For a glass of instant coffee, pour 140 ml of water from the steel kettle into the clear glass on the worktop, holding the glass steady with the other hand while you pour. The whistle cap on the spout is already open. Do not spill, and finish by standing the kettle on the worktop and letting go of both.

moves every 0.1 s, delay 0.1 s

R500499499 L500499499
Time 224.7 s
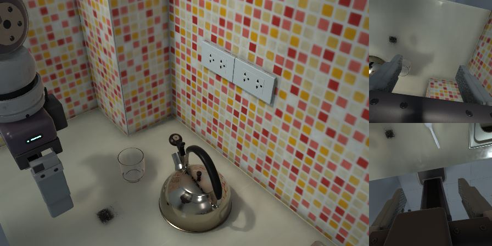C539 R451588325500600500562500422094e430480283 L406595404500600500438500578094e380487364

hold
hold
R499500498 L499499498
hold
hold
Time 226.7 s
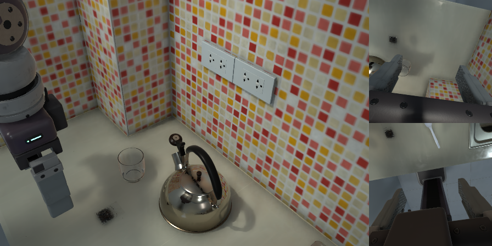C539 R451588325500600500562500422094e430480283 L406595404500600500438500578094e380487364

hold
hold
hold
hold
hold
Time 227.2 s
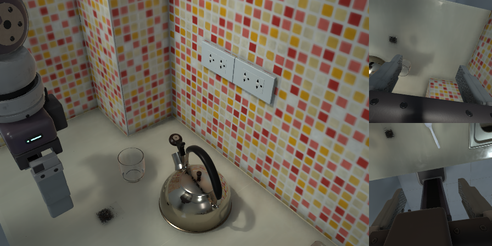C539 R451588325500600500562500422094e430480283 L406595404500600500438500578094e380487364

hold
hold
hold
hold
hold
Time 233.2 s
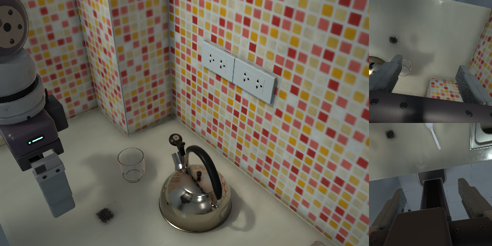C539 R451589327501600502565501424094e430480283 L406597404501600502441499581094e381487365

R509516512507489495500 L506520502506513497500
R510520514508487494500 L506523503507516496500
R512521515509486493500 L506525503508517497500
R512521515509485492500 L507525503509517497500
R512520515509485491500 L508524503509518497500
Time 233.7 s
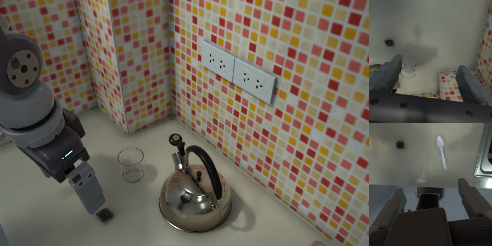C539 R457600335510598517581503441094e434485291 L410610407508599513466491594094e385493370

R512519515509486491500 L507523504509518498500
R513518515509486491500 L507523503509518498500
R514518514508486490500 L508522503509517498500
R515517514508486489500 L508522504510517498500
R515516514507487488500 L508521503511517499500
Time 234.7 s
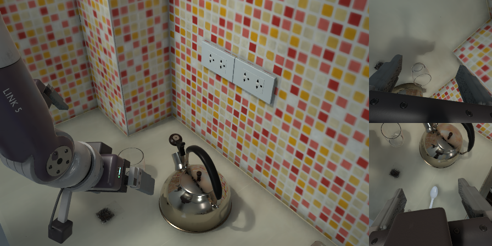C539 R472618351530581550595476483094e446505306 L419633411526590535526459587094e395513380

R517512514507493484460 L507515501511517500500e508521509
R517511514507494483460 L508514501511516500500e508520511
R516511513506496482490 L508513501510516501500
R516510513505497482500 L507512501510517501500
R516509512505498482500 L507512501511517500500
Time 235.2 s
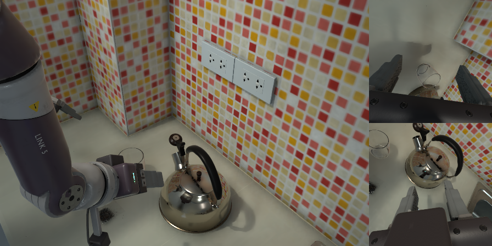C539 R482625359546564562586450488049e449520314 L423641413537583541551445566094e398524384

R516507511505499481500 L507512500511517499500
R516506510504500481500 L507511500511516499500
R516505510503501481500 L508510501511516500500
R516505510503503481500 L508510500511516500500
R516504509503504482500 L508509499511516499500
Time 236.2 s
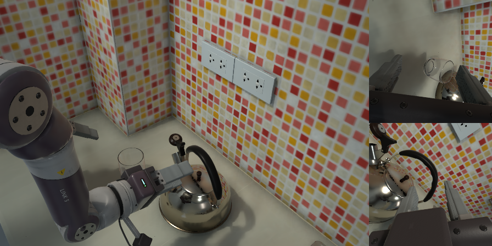C539 R499631371580515559535410474049e447555324 L432653414564564543571429500094e396547391

R512501505503508487500 L505505498510511499500
R509500503503507491500 L505503498508509499500
R506500501503505494500 L503501499506507499500
L501500499
hold
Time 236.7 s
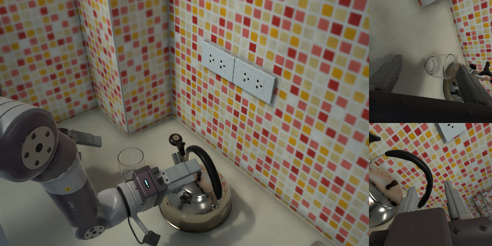C539 R503631373586500550519407467049e445566325 L434655414571558541569430481094e394553392

L500499498
hold
hold
hold
R500498498 L500498498
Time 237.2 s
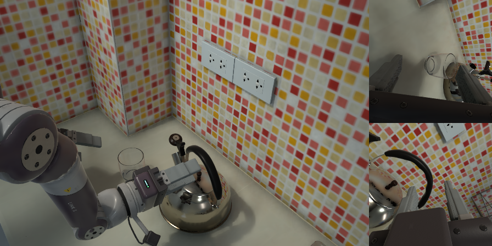C539 R503631373586500550519407467049e445566325 L434655414571558541568430481094e394553392

R500498497
hold
hold
hold
hold
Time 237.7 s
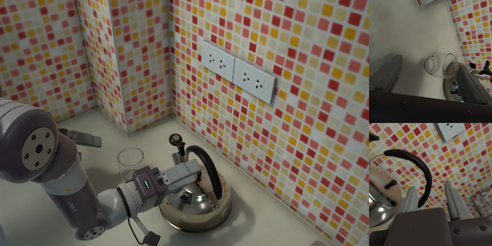C539 R503631373586500550519407467049e445566325 L434655414571558541568430481094e394552392

hold
hold
hold
hold
hold
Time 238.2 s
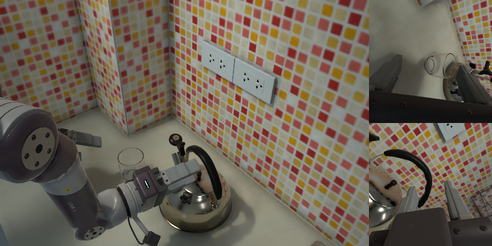C539 R503631373586500550519407467049e445566325 L434655414571558541568430481094e394552392

hold
hold
hold
hold
hold
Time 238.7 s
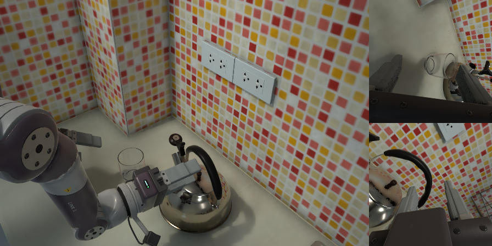C539 R503631373586500550519407467049e445566325 L434655414571558541568430481094e394552392

hold
hold
hold
hold
hold
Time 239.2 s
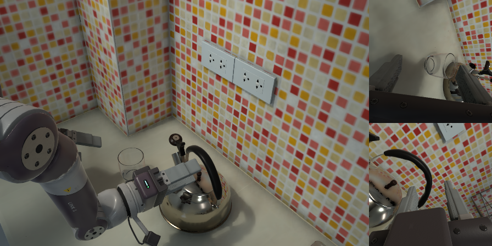C539 R503631373586500550519407467049e445566325 L434655414571558541568430481094e394552392

hold
hold
hold
hold
hold
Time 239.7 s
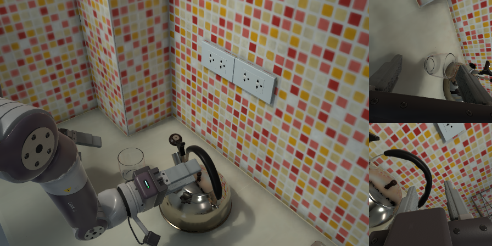C539 R503631373586500550519407467049e445566325 L434655414571558541568430481094e394552392

hold
hold
hold
hold
hold
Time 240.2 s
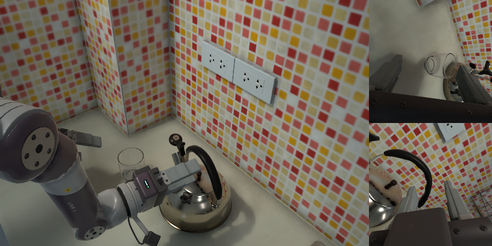C539 R503631373586500550519407467049e445566325 L434655414571558541568430481094e394552392

hold
hold
hold
hold
hold
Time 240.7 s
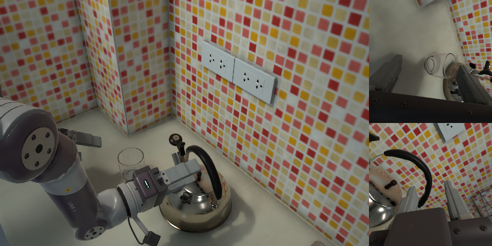C539 R503631373586500550519407467049e445566325 L434655414571558541568430481094e394552392

hold
hold
hold
hold
hold
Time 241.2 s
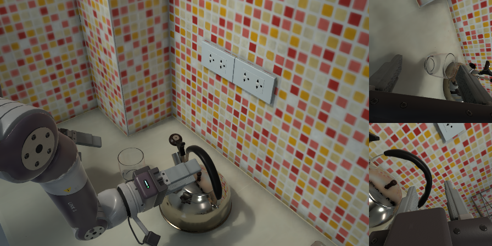C539 R503631373586500550519407467049e445566325 L434655414571558541568430481094e394552392

hold
hold
hold
hold
hold
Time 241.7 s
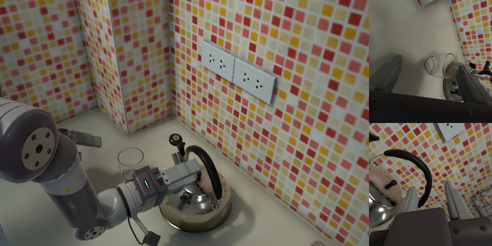C539 R503631373586500550519407467049e445566325 L434655414571558541568430481094e394552392

hold
hold
hold
hold
hold
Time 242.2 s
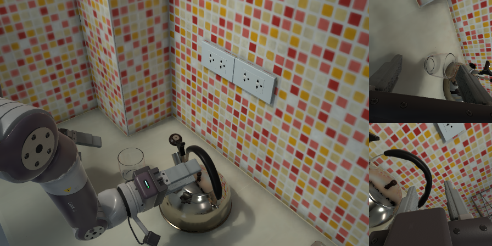C539 R503631373586500550519407467049e445566325 L434655414571558541568430481094e394552392

hold
R503499500502500501500 L501499499502503500500
R508500503505500503500 L502501499505505499500
R514501507507500504500 L504502498507507499500
R519501510509500505500 L506503498509509499500
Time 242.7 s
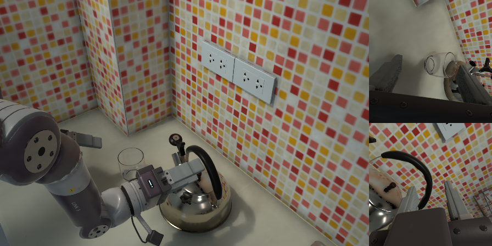C539 R508632376586499550522411460049e446567324 L435656414574554539566431470094e393555392

R524500511507500504500 L507504498511511499500
R525500512504500503500 L507504498512512498500
R520500510 L507504498512513498500
R514499507 L507504498513513499500
R507498503 L506504498513512499500
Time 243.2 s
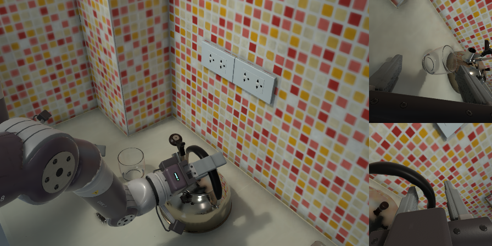C539 R518632381587500550525414456049e451573322 L439658413583545533556438444094e390563393

R502498500500500500460 L506503498513512498500
R500498499500500500460 L506503497513512498500
R500499499500500500460 L506503497513512499500
R501498498501500500482 L506503497514512499500
L506502497514512499500
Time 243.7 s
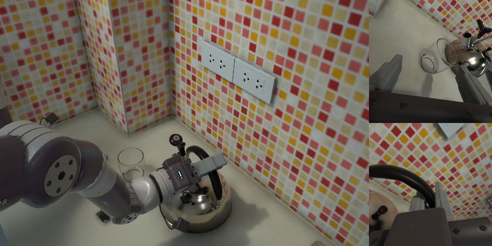C539 R518632381587500550526414456018e451573321 L443661413590536524539454420094e387571393

L505502497514511499500
L505502497514511499500
L505502497514511499500
L505501497514511499500
L505501497514511499500
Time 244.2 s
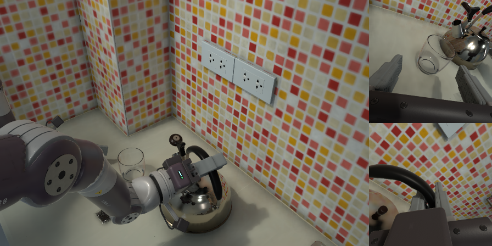C539 R518632381587501550526414456018e451573321 L446663412595529512518479404094e385578393

L505501497513510499500
L504501497512509500500
L503501497510507500500
L503500498508506500500
L502500498506505500500
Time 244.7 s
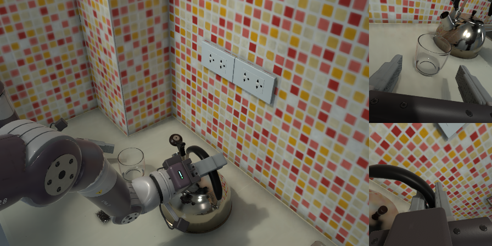C539 R518632381587501550526414456018e451573321 L448664412596528504505497400094e385581393

L501500498504503500500
hold
hold
hold
hold
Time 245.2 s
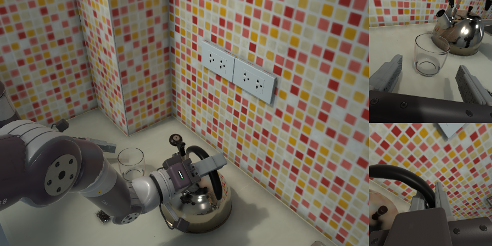C539 R518632381587500550526414456018e451573321 L448664411596527502502500400094e384582392

hold
hold
hold
hold
hold
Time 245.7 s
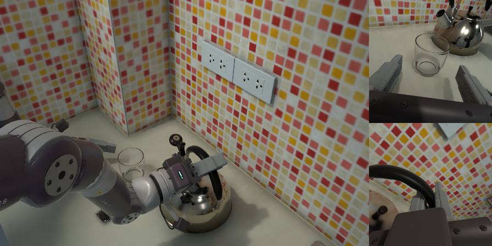C539 R518632381587500550526414456018e451573321 L448664411596528502502500400094e384582392

hold
hold
hold
hold
hold
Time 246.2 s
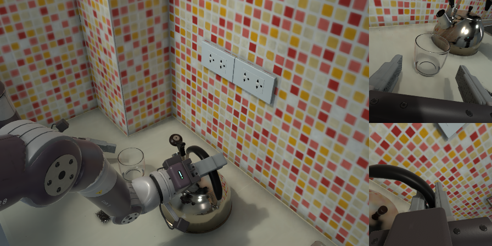C539 R518632381587500550526414456018e451573321 L448664411596527502502500400094e384582392

hold
hold
hold
hold
hold
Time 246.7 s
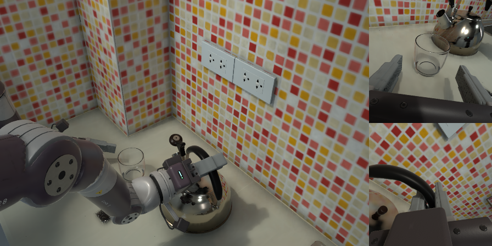C539 R518632381587500550526414456018e451573321 L448664411596527502502500400094e384582392

hold
hold
hold
hold
hold
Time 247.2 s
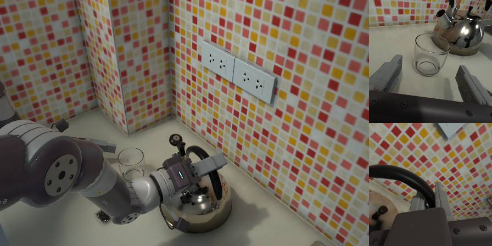C539 R518632381587500550526414456018e451573321 L448664411596528502502500400094e384582392

hold
hold
hold
hold
hold
hold
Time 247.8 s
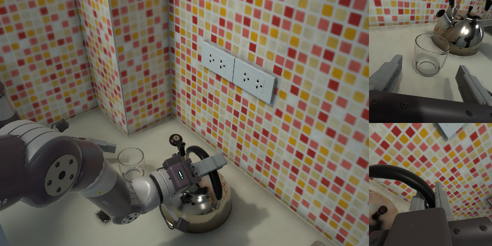C539 R518632381587500550526414456018e451573321 L448664411596528502502500400094e384582392

hold
hold
hold
hold
hold
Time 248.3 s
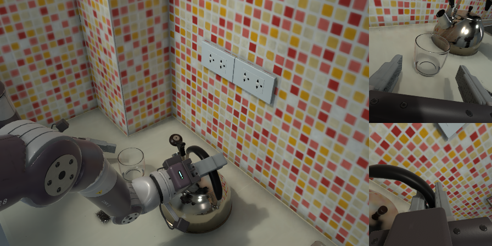C539 R519632381587500550526414456018e451573321 L448664411596528502502500400094e384582392

hold
hold
hold
hold
hold
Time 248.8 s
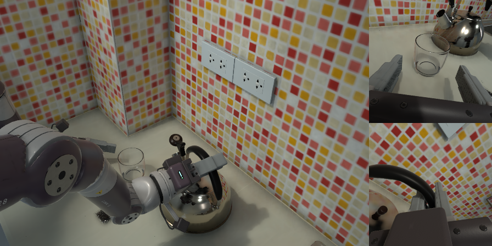C539 R519632381587500550526414456018e451573321 L448664411596528502502500400094e384582392

hold
hold
hold
hold
hold
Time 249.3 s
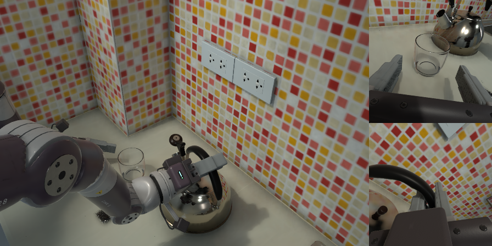C539 R519632381587500550526414456018e451573321 L448664411596528502502500400094e384582392

hold
hold
hold
hold
hold
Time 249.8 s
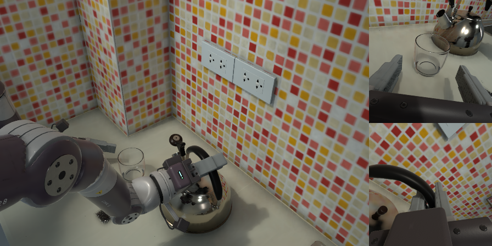C539 R519632381587500550526414456018e451573321 L448664411596528502502500400094e384582392

R499493500500500499500 L506500498
R498487501499500499500 L513502499
R496480504498500498500 L519503498
R495475507497500497500 L522504498
R493473509497500497500 L524505498
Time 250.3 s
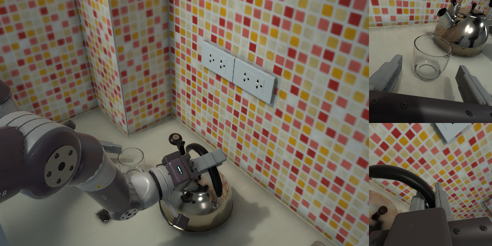C539 R518628383587500550523411461018e451567323 L455666412596528502502500400094e389585390

R493476509497500497500 L523505499
R495482507498500498500 L519504499
R497488504 L514502498
R498492502501500500500 L507500498
L502499498
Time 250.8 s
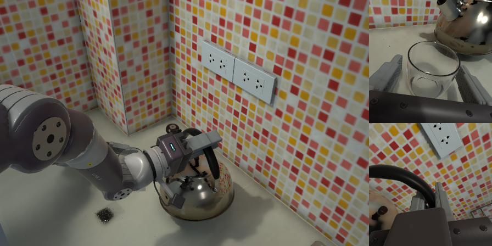C539 R515620387587500550519408467018e449562325 L465669412596527502502500400094e393590386

R499496498
L499498499500500500485
hold
hold
R499497498502500501500
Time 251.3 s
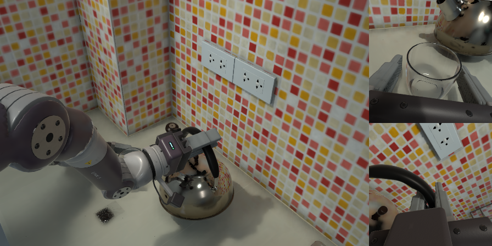C539 R515620387587500550519407467018e449562325 L465669412596528502502500400094e393590386

hold
hold
L499498498500500500487
hold
hold
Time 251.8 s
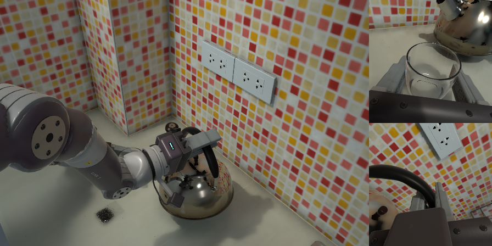C539 R515620387587500550519408467018e449562325 L465669412596528502502500400073e393590386

hold
R500496498502500501500 L499498498500500500492
hold
hold
hold
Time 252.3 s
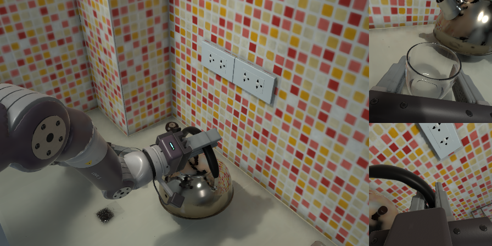C539 R515620387587500550519408466018e449562325 L465669412596528502502500400074e393590386

hold
hold
hold
hold
R499496498
